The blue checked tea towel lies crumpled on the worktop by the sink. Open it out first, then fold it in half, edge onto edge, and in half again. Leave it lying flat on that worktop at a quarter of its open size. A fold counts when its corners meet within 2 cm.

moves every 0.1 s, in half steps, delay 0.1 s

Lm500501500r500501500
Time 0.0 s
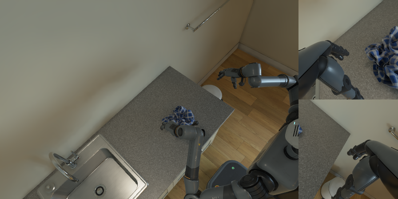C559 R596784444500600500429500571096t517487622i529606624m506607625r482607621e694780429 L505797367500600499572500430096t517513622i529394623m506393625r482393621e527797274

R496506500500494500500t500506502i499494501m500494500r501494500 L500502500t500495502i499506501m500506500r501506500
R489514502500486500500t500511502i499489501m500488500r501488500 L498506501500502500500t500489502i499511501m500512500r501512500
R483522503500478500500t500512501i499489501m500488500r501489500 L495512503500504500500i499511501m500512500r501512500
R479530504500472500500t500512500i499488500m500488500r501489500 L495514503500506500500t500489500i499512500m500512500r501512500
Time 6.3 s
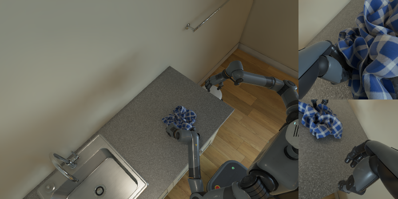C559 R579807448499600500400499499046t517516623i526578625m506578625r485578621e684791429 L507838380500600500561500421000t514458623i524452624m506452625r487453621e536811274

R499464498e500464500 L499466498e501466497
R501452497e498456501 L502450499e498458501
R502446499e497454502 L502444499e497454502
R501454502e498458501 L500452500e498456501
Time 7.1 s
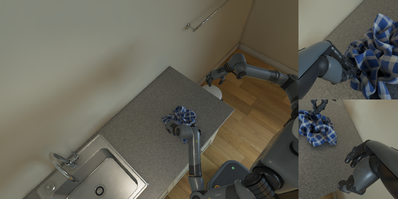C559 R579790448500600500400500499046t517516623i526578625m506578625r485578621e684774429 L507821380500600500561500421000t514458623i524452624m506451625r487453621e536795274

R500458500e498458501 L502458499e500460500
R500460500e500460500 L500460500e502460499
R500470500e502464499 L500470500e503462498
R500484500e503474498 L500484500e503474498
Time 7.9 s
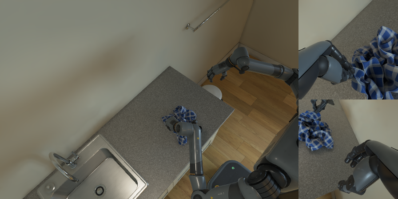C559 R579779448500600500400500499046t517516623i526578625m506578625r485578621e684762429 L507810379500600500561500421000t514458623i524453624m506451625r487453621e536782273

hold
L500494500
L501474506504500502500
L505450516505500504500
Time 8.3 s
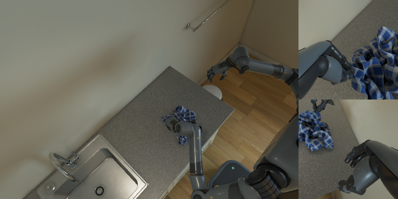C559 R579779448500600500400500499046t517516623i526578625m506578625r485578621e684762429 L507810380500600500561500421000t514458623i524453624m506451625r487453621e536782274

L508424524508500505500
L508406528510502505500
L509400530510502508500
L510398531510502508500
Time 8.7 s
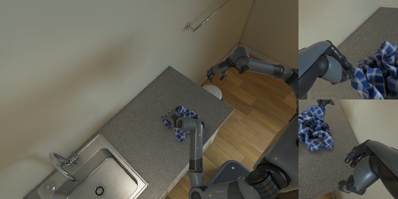C559 R579779448500600500400500499046t517516623i526578625m506578625r485578621e684762429 L508795385496600506560507421000t514458623i523453624m506451625r487453621e533780278

L509398530511502507500
L509398530511502507500
L509400530510500508500
L509398530511500507500
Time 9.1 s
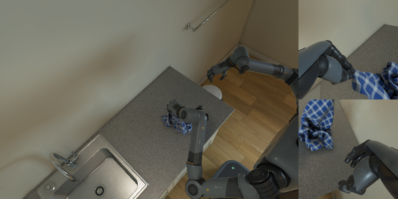C559 R579779448500600500400500499046t517516623i526578625m506578625r485578621e684762429 L509773392490599514558517421000t514458623i523453624m506451625r487453621e529774287

L512398528512502509500e484460538
L516398525512504509500e486456537
L518400522514506508500e489460535
L521398518517506508500
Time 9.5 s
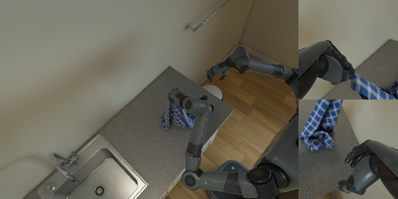C559 R579779448500600500400500499046t517516623i526578625m506578625r485578621e684762429 L512750398484596522556527422000t514458623i523453624m506451625r487453621e526765296

L521398515518506510500
L521398515518506510500
L524400516517508508500
L524398516519508507500
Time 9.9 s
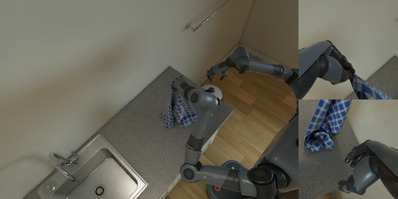C559 R579779448500600500400500499046t517516623i526578625m506578625r485578621e684762429 L516728403479591535550541423000t514458623i523453624m506451625r487453621e524757303

L524400516519506507500
L524400516518506510500
L523398514518506510500
L521398515517508508500
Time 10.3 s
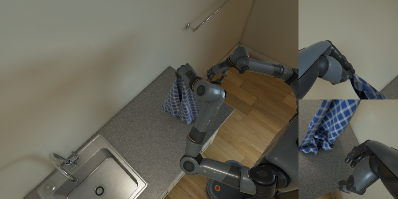C559 R579779448500600500400500499046t517516623i526578625m506578625r485578621e684762429 L521706407476585547543553427000t513458623i523454624m506451625r487453621e524747311

L522400517517508508500
L524402516518506510500
L524400516520506509500
L524400516520508509500e513444520
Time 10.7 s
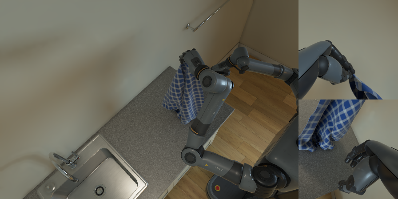C559 R579779448500600500400500499046t517516623i526578625m506578625r485578621e684762429 L525683411473576559535565432000t513458623i523454623m506451625r487453621e526736318

Re500500500 L523400514518506510500e514444519
L521400515517506508500e519444523
L523402514517508508500
L520414513517506508500
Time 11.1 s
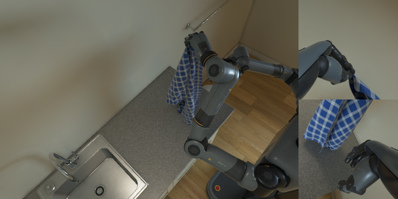C559 R579779448500600500400500499046t517516623i526578625m506578625r485578621e684762429 L530661415471566569527575440000t513458623i523454623m506451625r487453621e529723323

L516430511514504508500
L511452507510504505500
L505476504
L500492500
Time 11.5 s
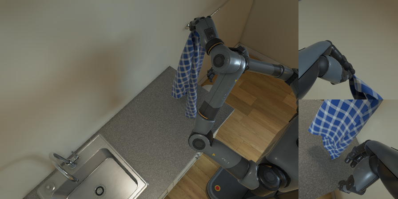C559 R579779448500600500400500499046t517516623i526578625m506578625r485578621e684762429 L534645418471558576521581446000t513458623i523454623m506451625r487453621e533715326

hold
hold
hold
hold
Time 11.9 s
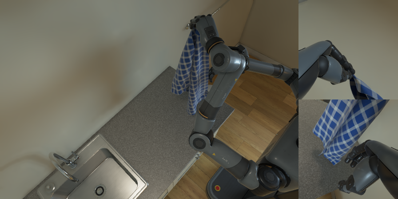C559 R579779448500600500400500499046t517516623i526578625m506578625r485578621e684762429 L534644418471557577520582446000t513458623i523454623m506451625r487453621e534715327

hold
hold
hold
hold
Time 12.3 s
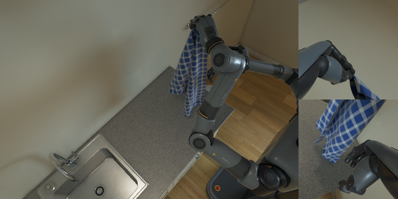C559 R579779448500600500400500499046t517516623i526578625m506578625r485578621e684762429 L534644418471557577520582446000t513458623i523454623m506451625r487453621e534715327

hold
hold
hold
hold
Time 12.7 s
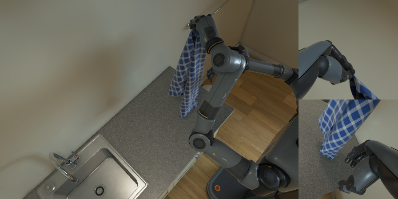C559 R579779448500600500400500499046t517516623i526578625m506578625r485578621e684762429 L534644418471557577520582446000t513458623i523454623m506451625r487453621e534715327

hold
hold
hold
hold
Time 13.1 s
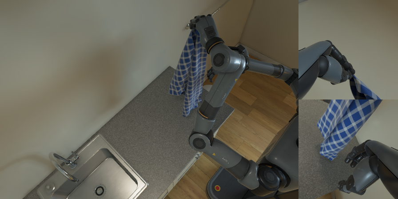C559 R579779448500600500400500499046t517516623i526578625m506578625r485578621e684762429 L534644418471557577520582446000t513458623i523454623m506451625r487453621e534715327

hold
hold
hold
hold
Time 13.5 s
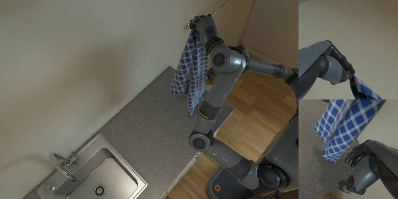C559 R579779448500600500400500499046t517516623i526578625m506578625r485578621e684762429 L534644418471557577520582446000t513458623i523454623m506451625r487453621e534715327

hold
hold
hold
hold
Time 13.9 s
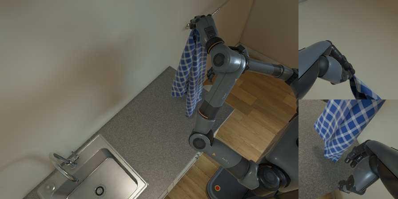C559 R579779448500600500400500499046t517516623i526578625m506578625r485578621e684762429 L534644418471557577520582446000t513458623i523454623m506451625r487453621e534715327

hold
hold
hold
hold
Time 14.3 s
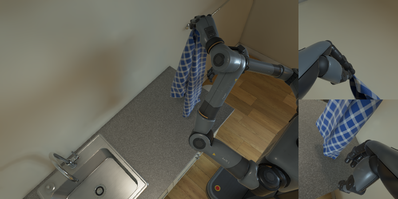C559 R579779448500600500400500499046t517516623i526578625m506578625r485578621e684762429 L534644418471557577520582446000t513458623i523454623m506451625r487453621e534715327

hold
hold
hold
hold
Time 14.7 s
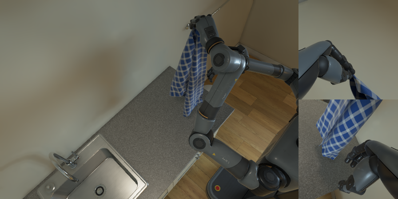C559 R579779448500600500400500499046t517516623i526578625m506578625r485578621e684762429 L534644418471557577520582446000t513458623i523454623m506451625r487453621e534715327

hold
hold
hold
hold
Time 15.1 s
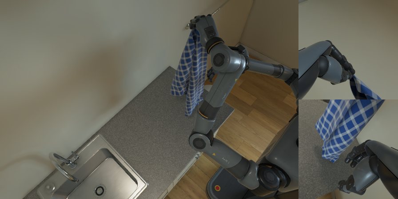C559 R579779448500600500400500499046t517516623i526578625m506578625r485578621e684762429 L534644418471557577520582446000t513458623i523454623m506451625r487453621e534715327

hold
hold
hold
hold
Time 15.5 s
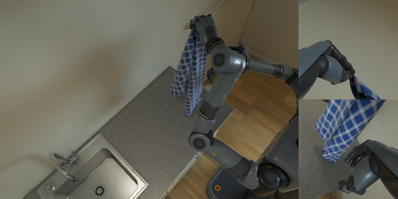C559 R579779448500600500400500499046t517516623i526578625m506578625r485578621e684762429 L534644418471557577520582446000t513458623i523454623m506451625r487453621e534715327

hold
hold
hold
hold
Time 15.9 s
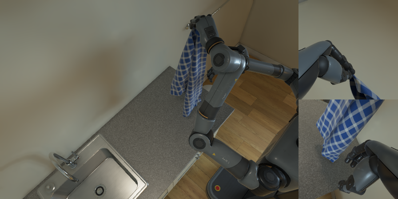C559 R579779448500600500400500499046t517516623i526578625m506578625r485578621e684762429 L534644418471557577520582446000t513458623i523454623m506451625r487453621e534715327

hold
hold
hold
hold
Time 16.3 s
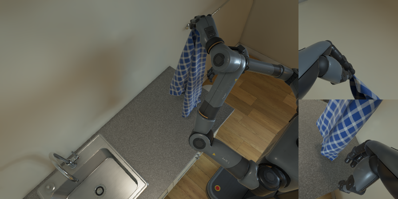C559 R579779448500600500400500499046t517516623i526578625m506578625r485578621e684762429 L534644418471557577520582446000t513458623i523454623m506451625r487453621e534715327

hold
hold
hold
hold
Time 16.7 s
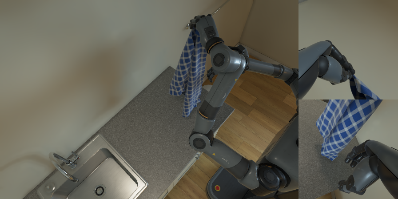C559 R579779448500600500400500499046t517516623i526578625m506578625r485578621e684762429 L534644418471557577520582446000t513458623i523454623m506451625r487453621e534715327

hold
hold
hold
hold
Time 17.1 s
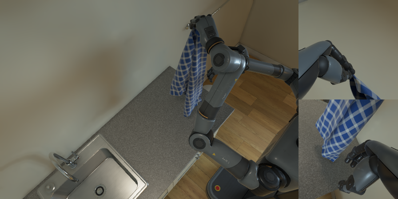C559 R579779448500600500400500499046t517516623i526578625m506578625r485578621e684762429 L534644418471557577520582446000t513458623i523454623m506451625r487453621e534715327

hold
R490508492 L480508479499500498500
R479518485 L457518458493500497500
R466526479 L439528439491500496500
